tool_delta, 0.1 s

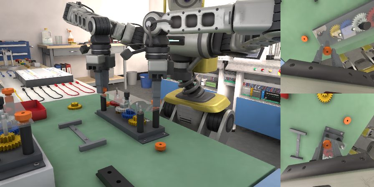R -132 187 767, 0 100 0, 39 0 92, 26. L 45 186 618, 0 100 0, 2 0 100, 26. Base. Camera 285, 0 26 97, 100 0 0

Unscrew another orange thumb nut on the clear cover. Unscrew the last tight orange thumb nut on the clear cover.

R500500500500500478474 L500500500500500478474 B500500500
